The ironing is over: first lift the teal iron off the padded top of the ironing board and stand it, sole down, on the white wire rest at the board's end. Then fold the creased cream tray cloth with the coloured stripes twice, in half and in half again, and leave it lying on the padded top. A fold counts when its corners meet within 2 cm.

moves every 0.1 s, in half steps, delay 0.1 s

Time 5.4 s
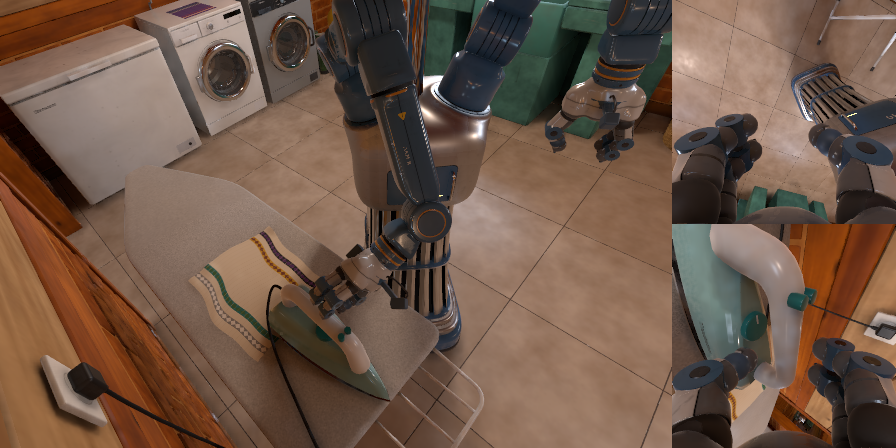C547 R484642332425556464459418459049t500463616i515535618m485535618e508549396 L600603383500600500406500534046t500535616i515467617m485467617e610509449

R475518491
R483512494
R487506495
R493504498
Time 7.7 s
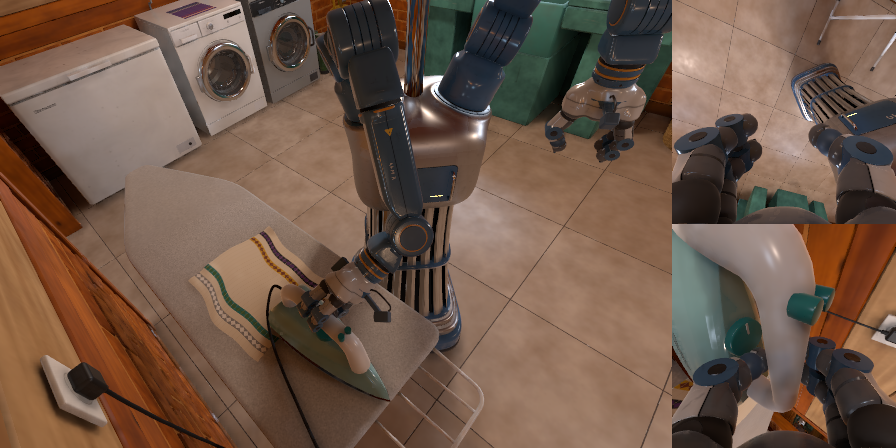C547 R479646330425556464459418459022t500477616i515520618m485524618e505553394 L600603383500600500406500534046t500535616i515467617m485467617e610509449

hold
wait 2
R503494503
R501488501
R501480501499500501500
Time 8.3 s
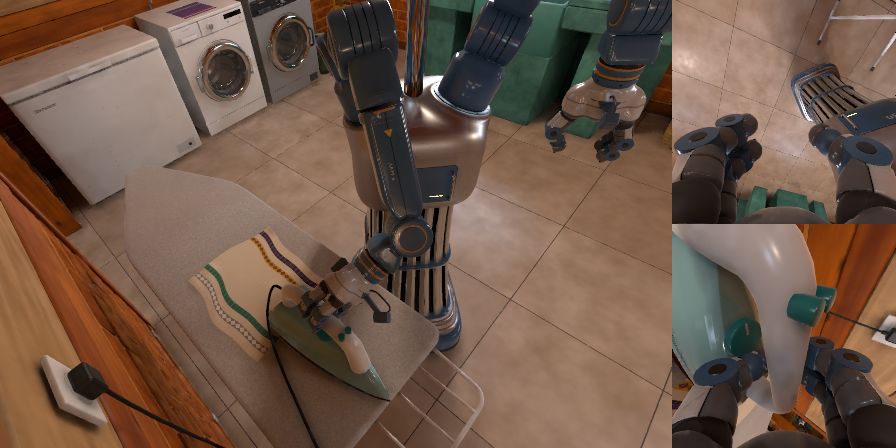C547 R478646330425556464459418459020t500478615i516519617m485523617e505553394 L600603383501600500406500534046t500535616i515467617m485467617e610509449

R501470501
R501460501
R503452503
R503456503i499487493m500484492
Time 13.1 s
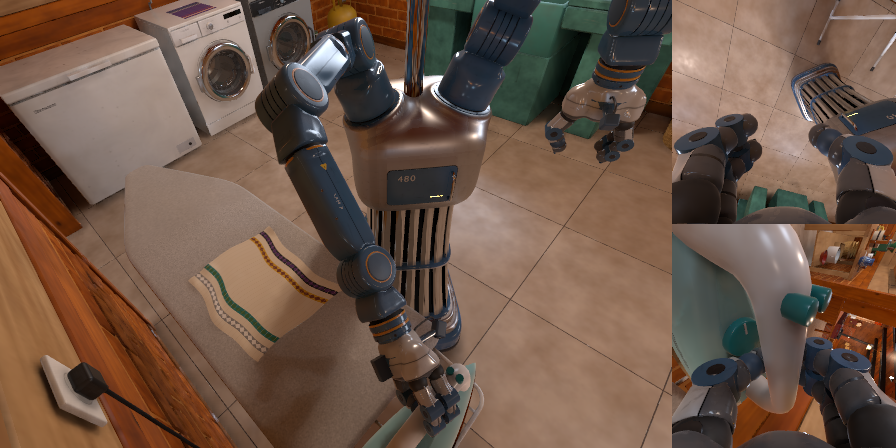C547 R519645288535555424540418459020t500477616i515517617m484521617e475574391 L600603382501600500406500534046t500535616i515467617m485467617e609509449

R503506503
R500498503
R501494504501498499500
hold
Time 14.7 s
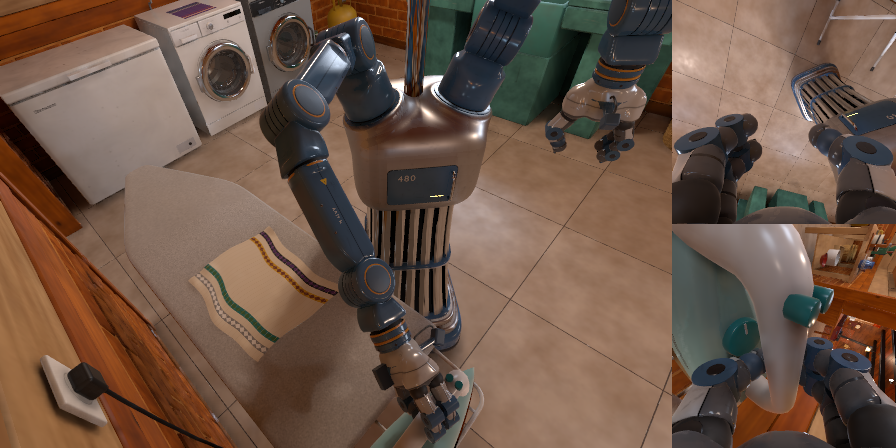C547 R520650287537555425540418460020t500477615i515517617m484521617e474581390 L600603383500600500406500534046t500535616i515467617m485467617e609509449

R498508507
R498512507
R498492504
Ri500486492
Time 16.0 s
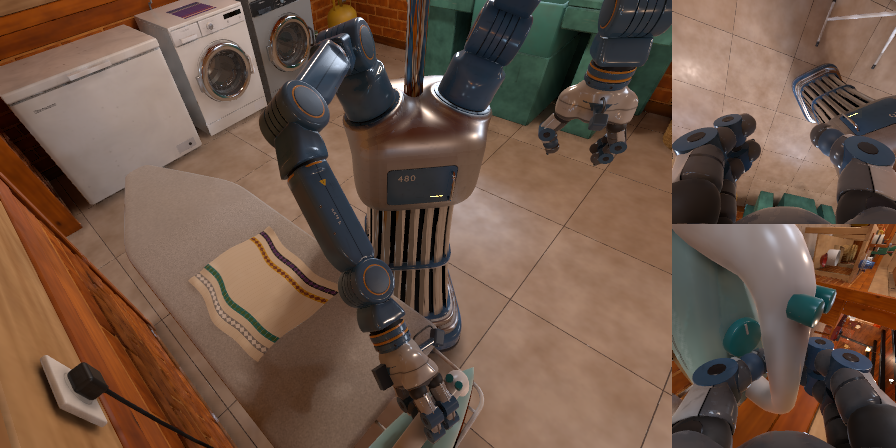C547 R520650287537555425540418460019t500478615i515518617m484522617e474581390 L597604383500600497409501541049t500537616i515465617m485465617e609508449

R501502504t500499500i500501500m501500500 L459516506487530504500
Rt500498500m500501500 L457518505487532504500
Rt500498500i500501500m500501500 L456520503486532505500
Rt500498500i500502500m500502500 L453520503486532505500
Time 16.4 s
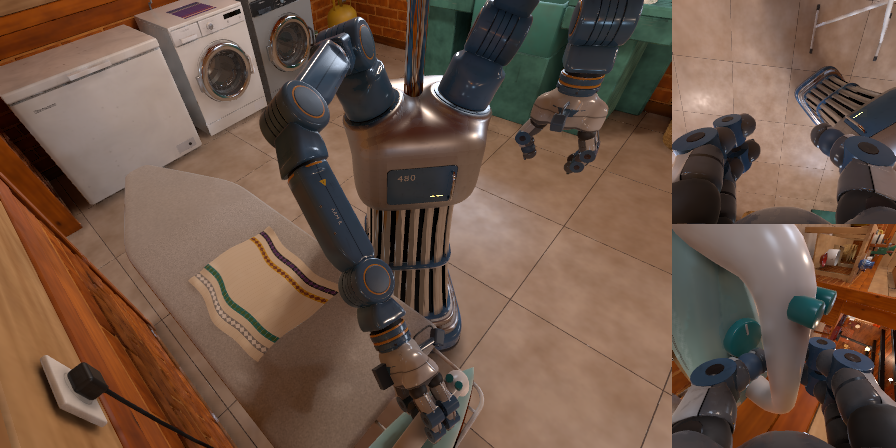C547 R520650288537555425540418460024t500476616i515520617m484524618e474582390 L588608384495599488420504560050t500537616i515465617m485465617e609508450

R497500506i500502499 L455520504486532502500
R493492513t500493500i500511499m500507499 L455520504486534502500
R488484519t500488500i500517499m501513499e466490513 L453520506486534505500
R484478532t500490500i500518498m501513498e453486517 L453520506486534505500
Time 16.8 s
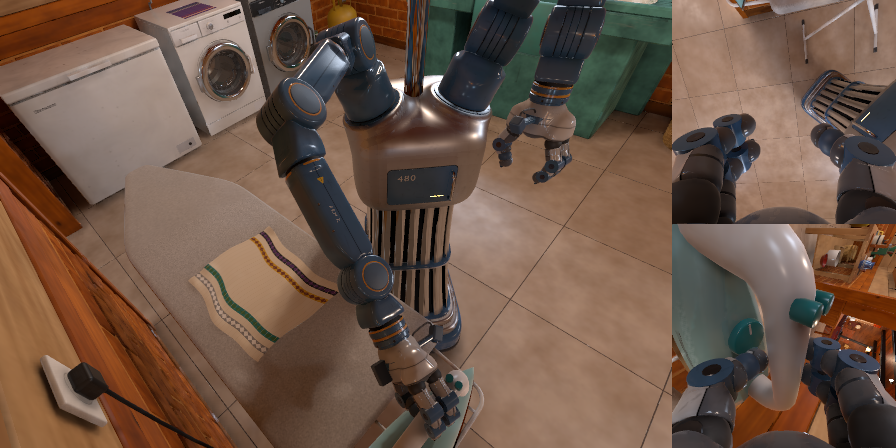C547 R519649289537555425540418460032t500472616i515525617m484528618e473580391 L577613384489597479438509578050t500537616i515465617m485465617e607508448

R482472539t500493500i500510500m500507500e450476523 L455518504486534505500
R481468541i500503501m500502500e450474526 L455520504486532505500
R482470542i500499501e448478530 L455520504486532502500
R483470538i500498501e453484528 L459516503487530504500
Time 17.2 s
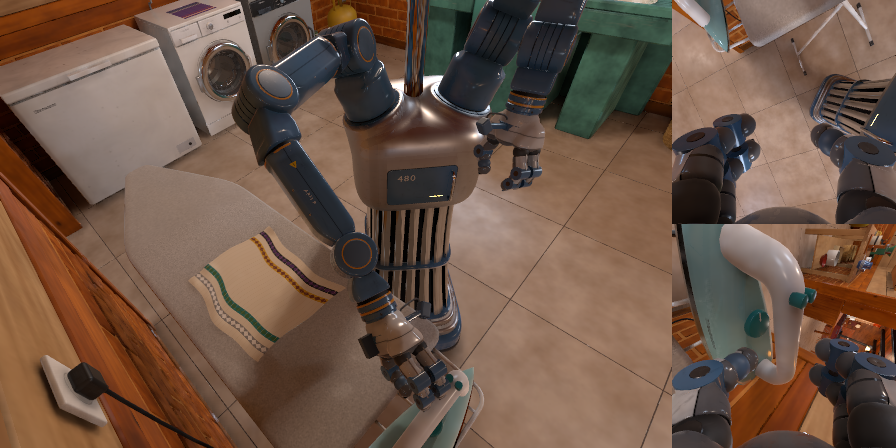C547 R515643298536555425540418460051t500464616i515538617m485536617e462576396 L567618385479594473460517590050t500537616i515465617m485465617e605509445

R484476532e460488527 L465516503490524504500
R488484522e474496516 L477512502491516503500
R494490514e484500509 L486506502494512503500
R496492507
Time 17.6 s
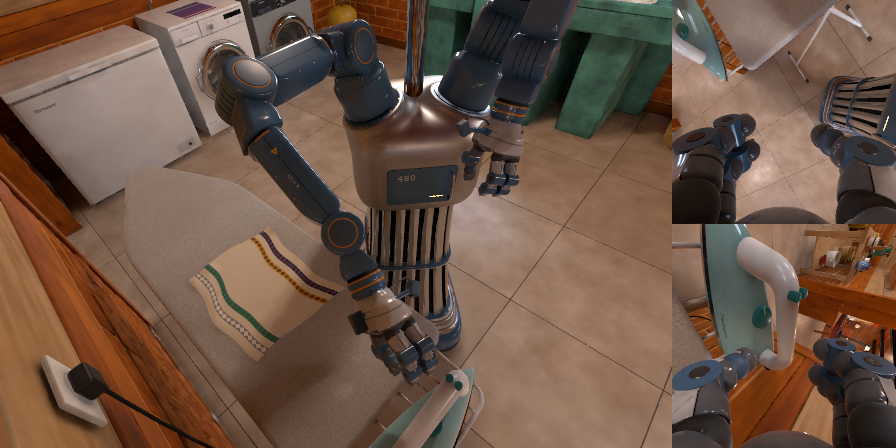C547 R512639304537555425540418460050t500463616i515536618m485536617e453574401 L560621386473591470475523594050t500537616i515465617m485465617e603510440

L499500501
hold
hold
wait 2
R501500499
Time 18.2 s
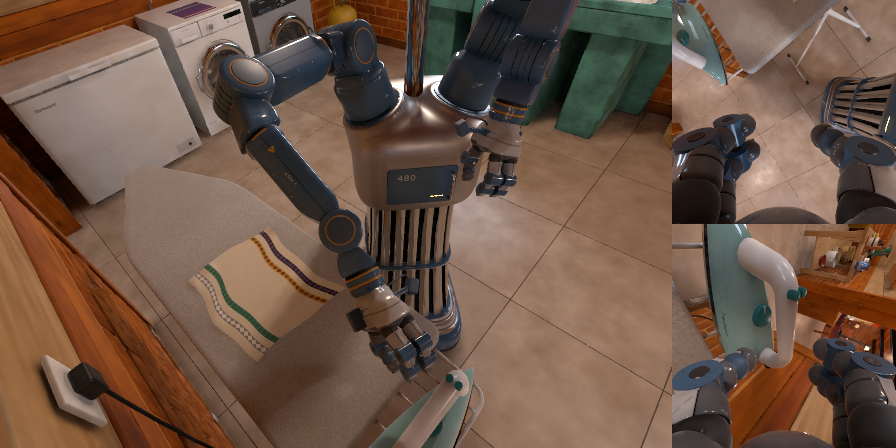C547 R511638305537555425540418460050t500463616i515536618m485536617e452573402 L560621386472591470476524594050t500537616i515465617m485465617e603510440

hold
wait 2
R499500501
R489504505501502499500
R474510513504504499500
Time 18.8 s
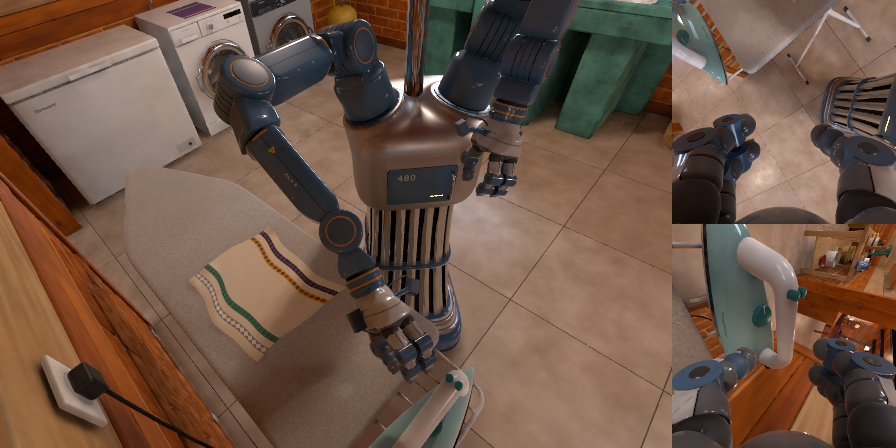C547 R511639304537555425540418460050t500463616i515536618m485536617e452574402 L560621386472591470476524594050t500537616i515465617m485465617e603510440

R457518521507504496500
R440524532510506493500
R425530543513508490500e451504541
R412532553516510488500e442508552
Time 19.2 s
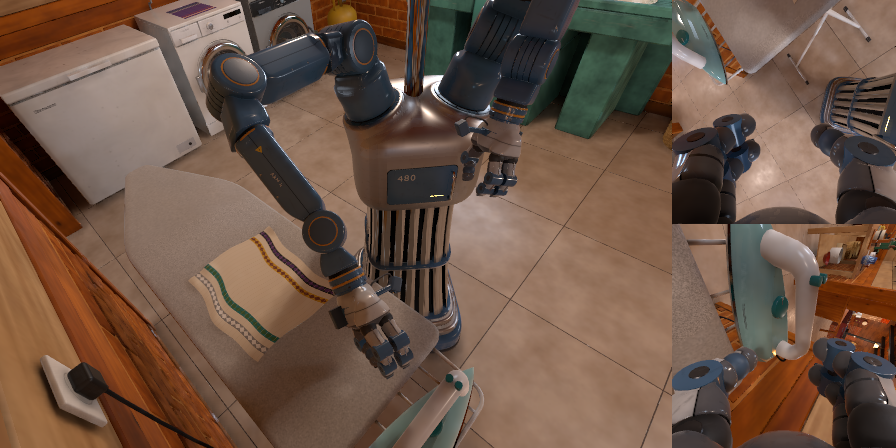C547 R502643309536558427536419454050t500463616i515536618m485536617e446574406 L560621386472591470476524594050t500537616i515465617m485465617e603510440

R405534565516514485500e440506559
R400534578515516483500e439498572
R396532588516516482500e438498583
R397530598515518481500e442498590
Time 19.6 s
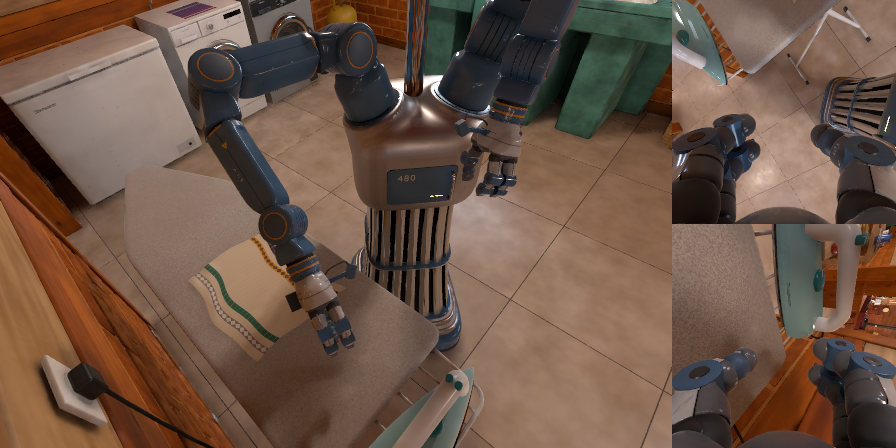C547 R481650323535562430522422441050t500463616i515536618m485536617e433575420 L560621386472591470476524594050t500537616i515465617m485465617e603510440

R402526603512520478500e451490593
R407520608512524478500e458486601
R412514614510526479500e463486607
R421508614508526479500e473482608
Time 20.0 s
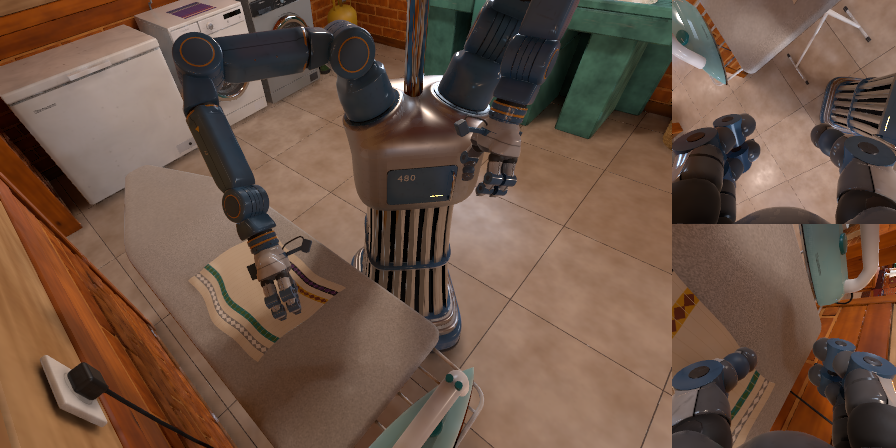C547 R459656346534564431499427432050t500463616i515536618m485536617e421574442 L560621386472591470476524594050t500537616i515465617m485465617e603510440

R428504610505528479500e485478600
R438502606503528480500
R446498600503528483500
R454496594503528486500e505480589
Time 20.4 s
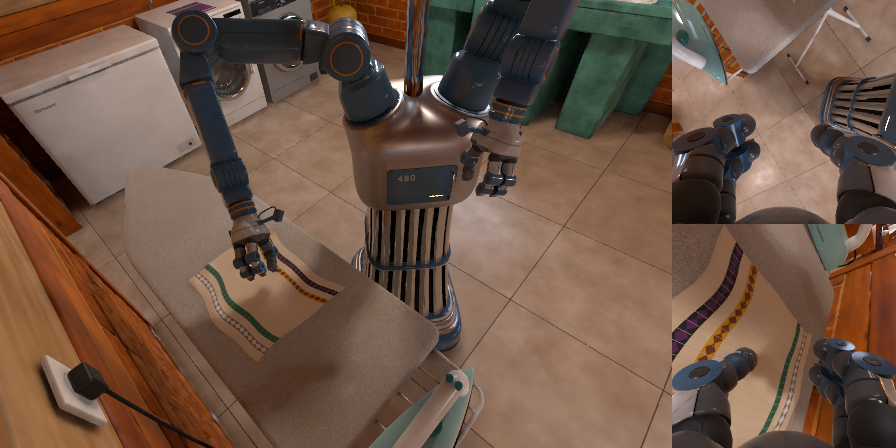C547 R442657371529562427473432432050t500463616i515536618m485536617e417569465 L560621386472591470476524594050t500537616i515465617m485465617e603510440

R461494584500526489500e511478575
R468494574500524492500
R474496563500520492500
R482494550500516494500
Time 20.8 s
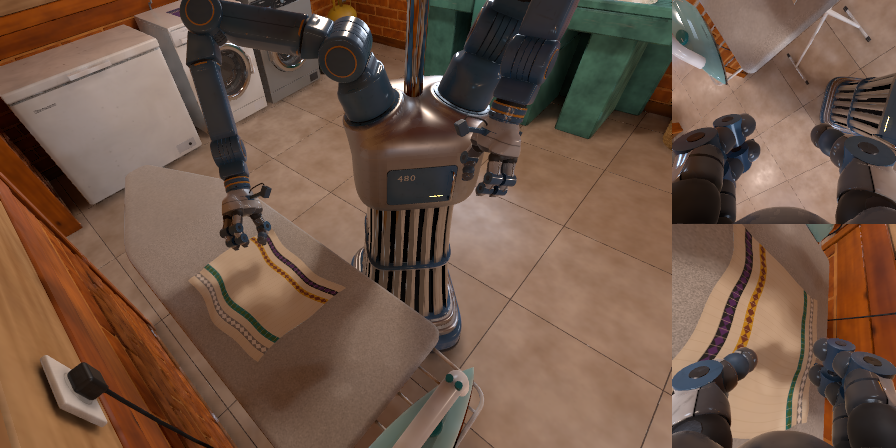C547 R433656391518561423453436439050t500463616i515536618m485536617e419565484 L560621386472591470476524594050t500537616i515465617m485465617e603510440

R488496536502512496500 L500500500
R491498522500508497500
R495500513
R500500503500502500500
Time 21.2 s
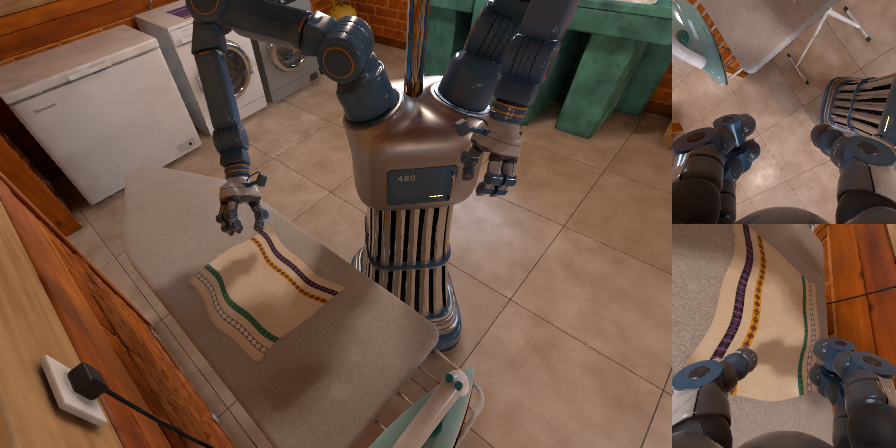C547 R430655399513561421445438444050t500463616i515536618m485536617e421562491 L560621386472591470476524594050t500537616i515465617m485465617e603510440

hold
R500498500
hold
hold
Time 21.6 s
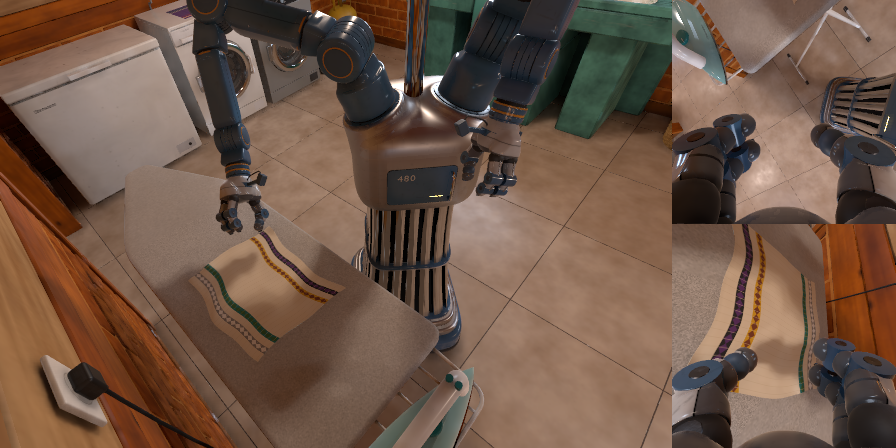C547 R430655400512560421444438444050t500463616i515536618m485536617e421562491 L560621386472591470476524594050t500537616i515465617m485465617e603510440

L494500494499504499500
L485504484497510497500
L472508474496516496500
L459510462493522496500
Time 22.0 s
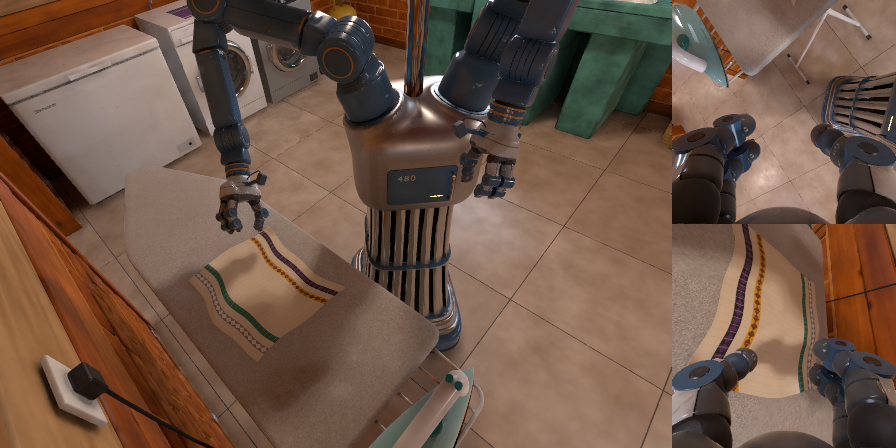C547 R430655400512560421444438444050t500463616i515536618m485536617e421562491 L558621384472591470480525595050t500537616i515465617m485465617e602511438

L445514453490528495500
L432520449490532495500
L418524448490538495500
L404530448487540498500
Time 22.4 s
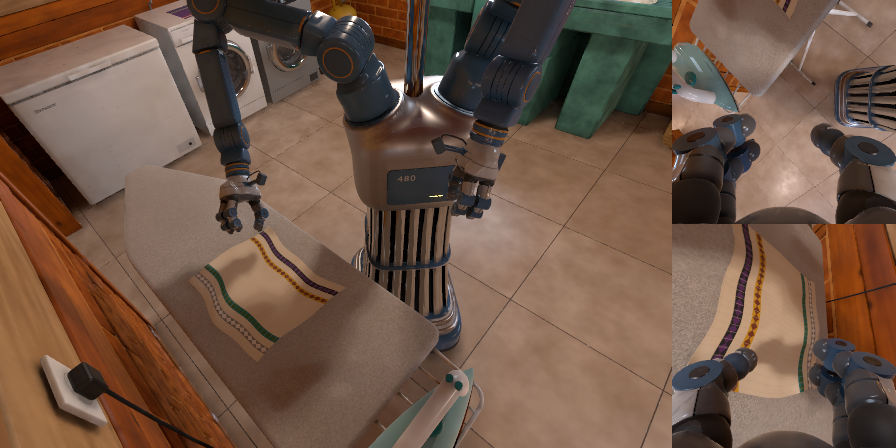C547 R430655400512561421444438444050t500463616i515536618m485536617e421562491 L546625374469590471501531595050t500537616i515465617m485465617e595516426

L391536452487542501500
L381540459487542504500
L378542464486542505500
L378544473486540508500
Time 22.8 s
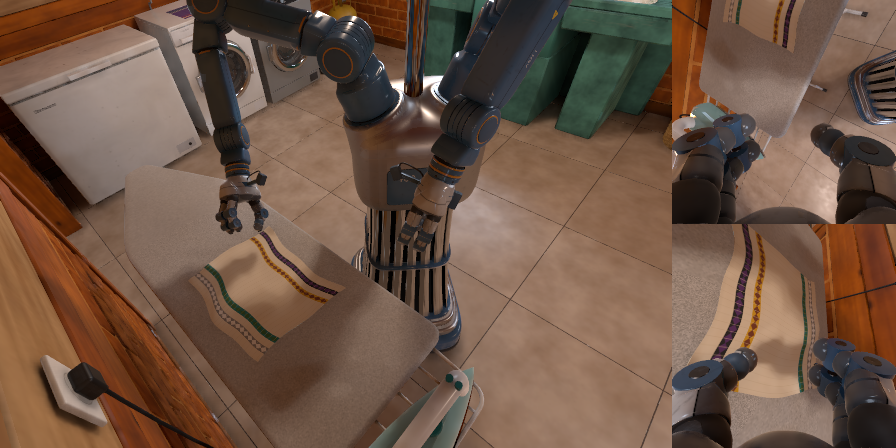C547 R430655400512561421444438444050t500463616i515536618m485536617e421562491 L522633363460588474531539587050t500537616i515465617m485465617e585528410

L379546480487536510500
L384544486488532511500
L394542490488528514500
L408538493490522512500
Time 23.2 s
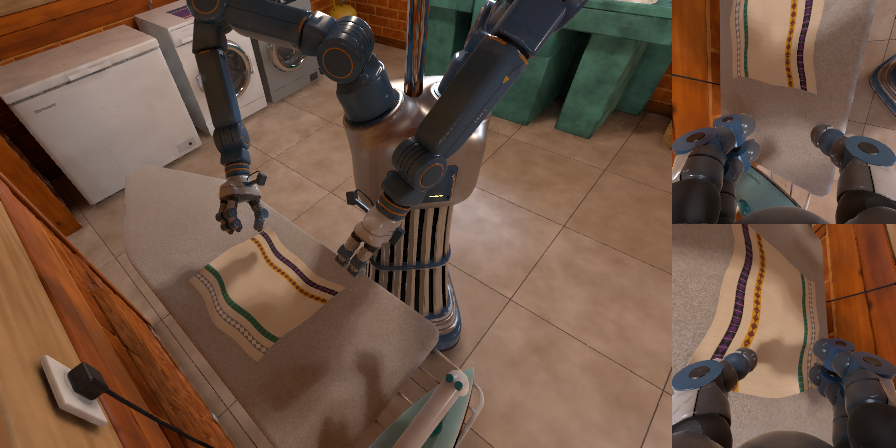C547 R430655400512561421444438444050t500463616i515536618m485536617e421562491 L495643358448583479551549571050t500537616i515465617m485465617e574546398

L422534496491518511500
L435530498491514511500
L449526499493510510500
L463520499496506507500
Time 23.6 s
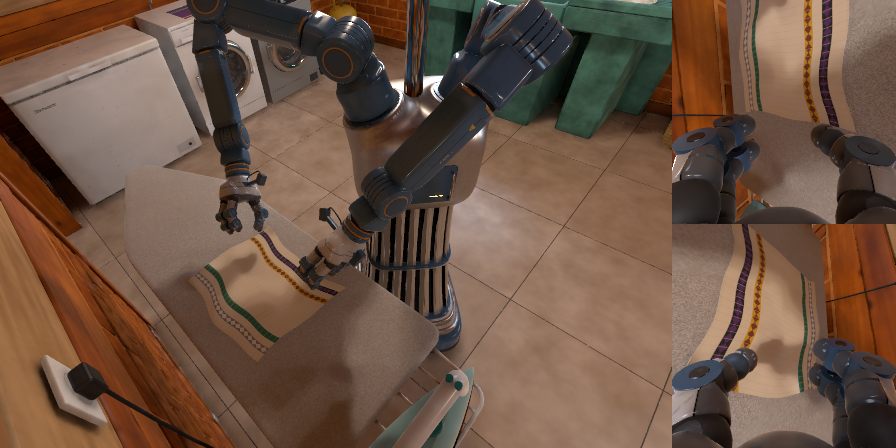C547 R430655400512561421444438444050t500463616i515536618m485536617e421562491 L477651357439577482556558559050t500537616i515465617m485465617e566563393

L477514499498504504500
L489506500
L497502500499500501500
L499500501
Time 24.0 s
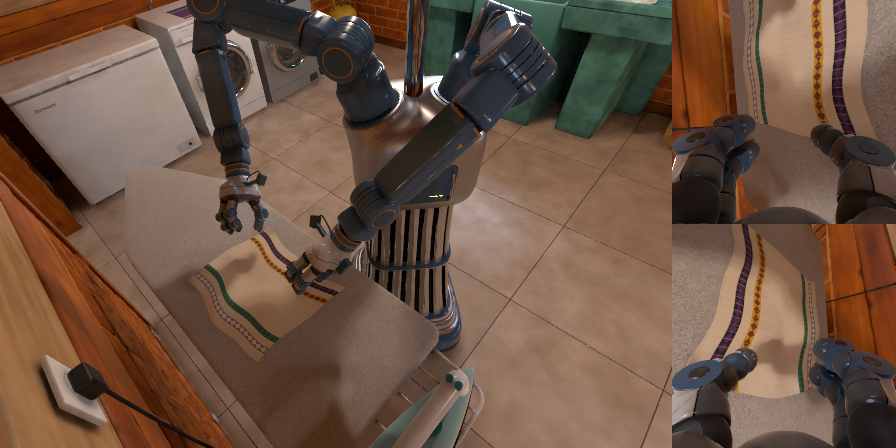C547 R430655400512561421444438444050t500463616i515536618m485536617e421562491 L471655356435575483556561556050t500537616i515465617m485465617e564569391

hold
hold
R500510500t500496500i500504500m500504500e496504493 L500508500t500504500i500496500m500496500
R499522501t500495500i500505500m500505500e492510486 L499520499t500505500i500495500m500495500
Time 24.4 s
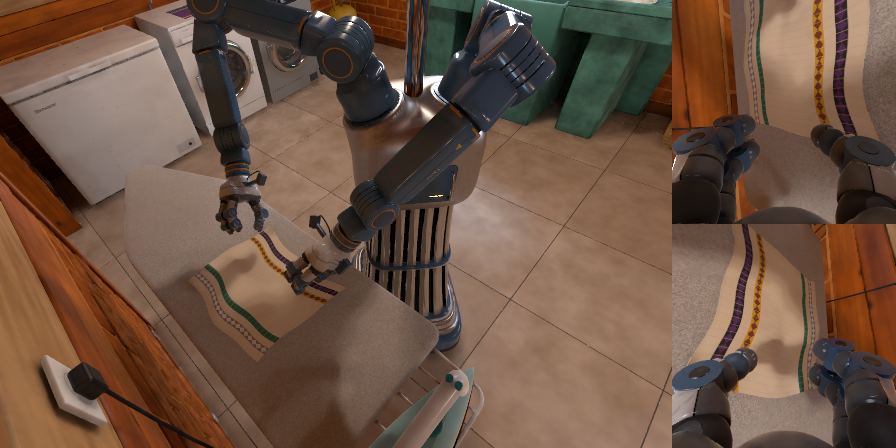C547 R430655400512561421444438444050t500463616i515536618m485536617e421562491 L471655357435574483555562556050t500537616i515465617m485465617e564569392

R497532500t500495500e489518480 L499532499
R497538500e489530486 L499538496
R497540500e490536495 L500540497
R499536501 L500536500
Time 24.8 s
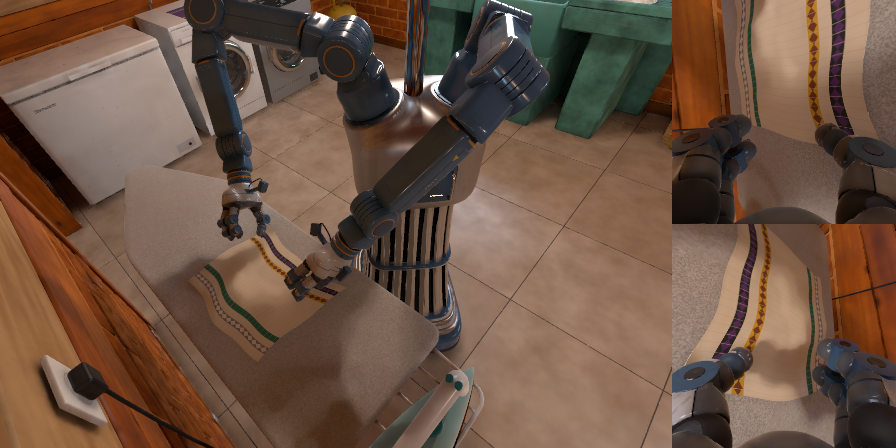C547 R429662400512560421444438444058t500459616i515540618m485540617e419566488 L471661356435574483556561556058t500541616i515461617m485461617e562575391

R503526503 L501526501500502500500
R506516503 L506516500
R514510503500500500500 L517512503
R524508502t500496501 L528510504t500503500
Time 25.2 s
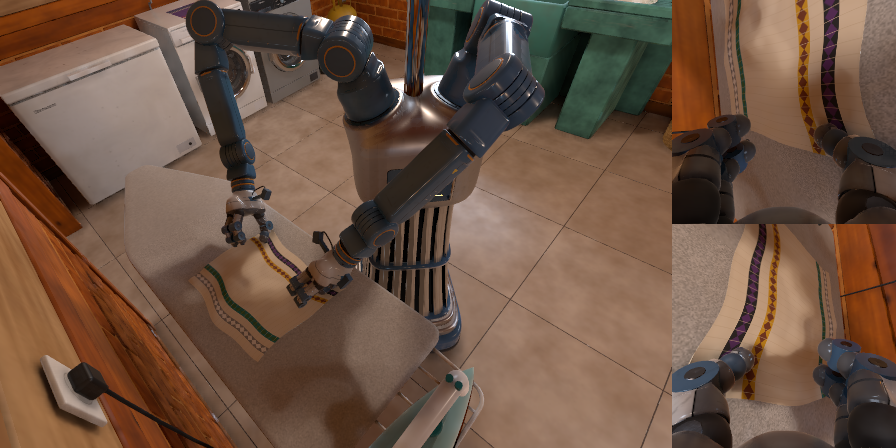C547 R430667400512560421444438444056t500461615i515540617m485540617e418572487 L471667356435574484556562556057t500539616i515460617m485460617e562580390

R537506504t500494501 L542508507t500506501
R548504507t500491502 L552506511t500508501
R553502510t500489502 L556504513t500509501
R553504510t500488502 L558506511t500510501
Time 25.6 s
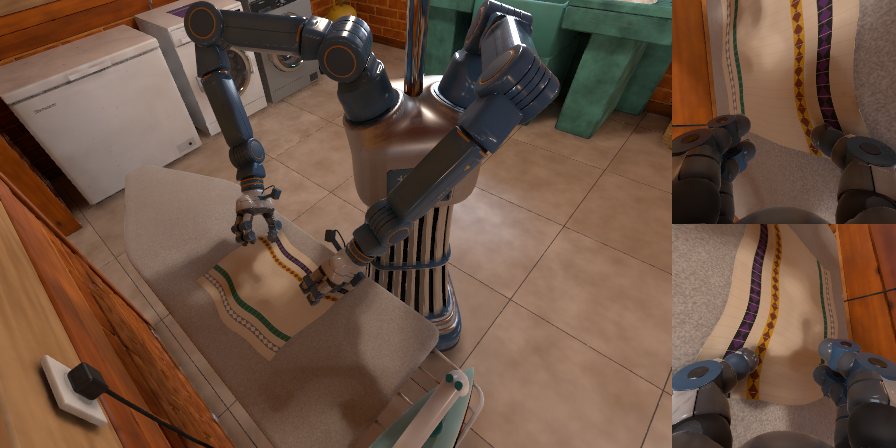C547 R437668401512560421445438444053t500464615i515540617m485540617e417571485 L479667358435574483556562556054t500537615i515460617m485460617e567575390

R553504510t500488501 L558506511t500510501
R555504509t500486501 L558506511t500511501
R549504508t500485501 L552508511t500512501
R541506508t500485501 L542508510t500512501
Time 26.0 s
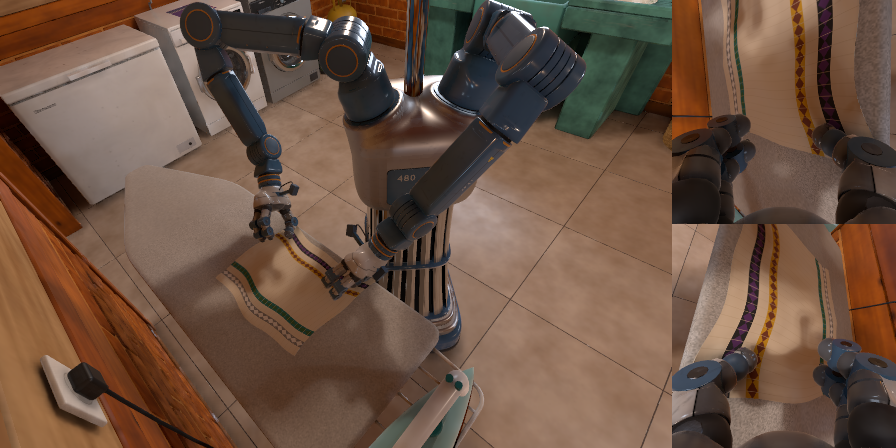C547 R448667403512560421445438445055t500463615i515540617m485541617e417570480 L490667360434574483555562556056t500538615i515460617m485460617e575570389

R528506506t500484501 L531508506t500513501
R518504505t500483501 L521506505t500513501e504490502
R513500502t500483501 L514502503t500513501e500488503
R507494502t500483501 L508496503t500513501e501492501
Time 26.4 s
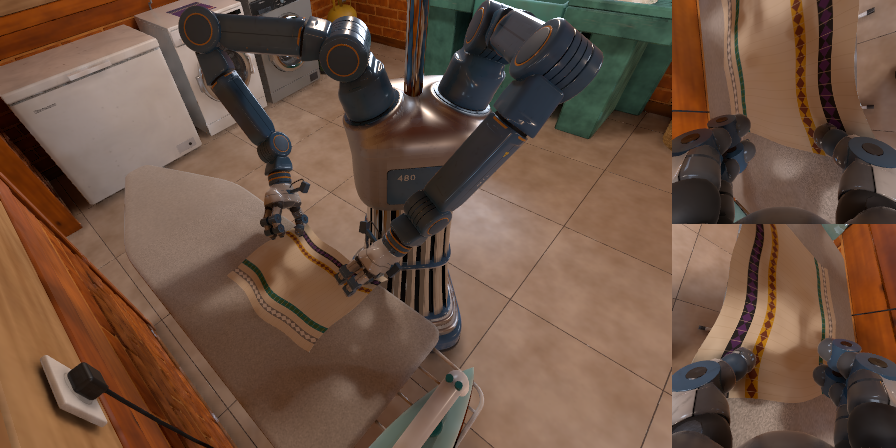C547 R454667404512560421445438445056t500461615i515540617m485541617e417570477 L496667361434574483555562556057t500540615i515460617m485460617e578567389

R504488502t500484500 L506490503e503488503
R506486506 L506486506500500500500e501484504
R511486512499500501500 L510486510499500501500e500480506
R514488517496500504500t500492499i500504500m500504500 L517488515497500503500t500503499i500495500m500495500e498474507
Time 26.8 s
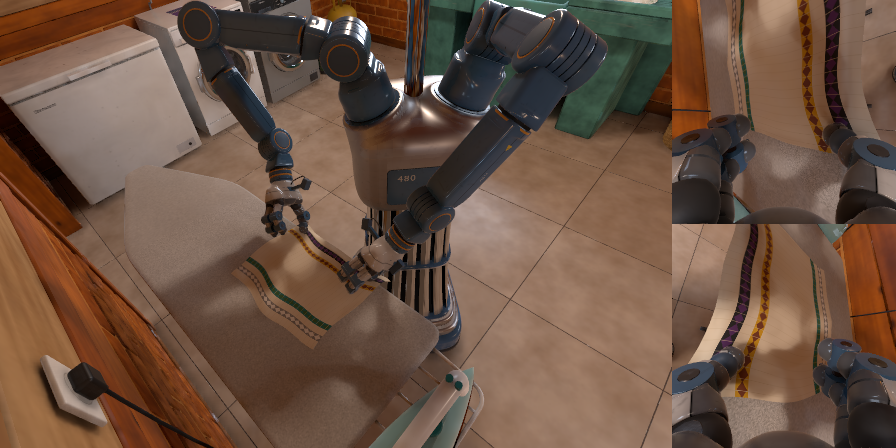C547 R455665404512560421444438444069t500449616i515540617m485541617e417568477 L498664362435574483556562556067t500550617i515460617m485460617e579565390

R520498527493500507500t500504500 L526498522493500507500t500496499e493478507
R526508536491500508500t500508500 L535506528490500510500t500494500i500496500m500496500e493482507
R529512539490500510500t500510500 L539512529490500510500e497492503
R526512536490500510500 L536514526490500510500e501502499
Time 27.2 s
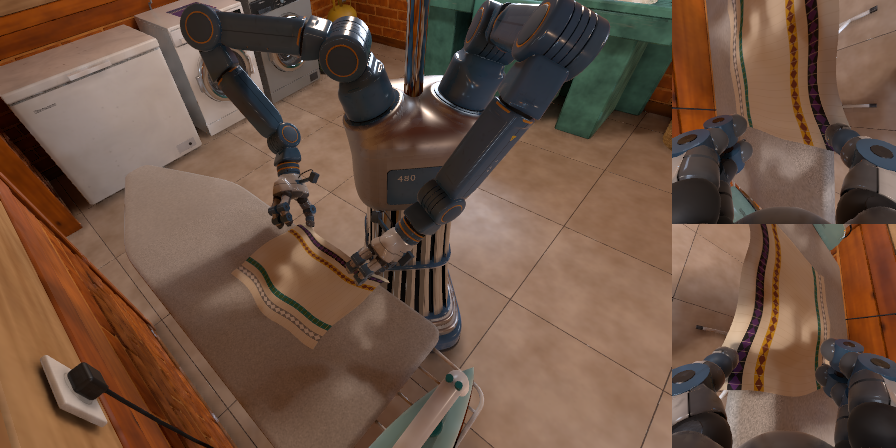C547 R459664410510557418447433447074t500447616i515543618m485543617e417571482 L503664367431570480553567553071t500550616i515456617m485456617e578560391

R522510526493500507500 L526512519491500508500t500498500
R514508517494500506500 L517508512
L508504506499500501500
R501502501
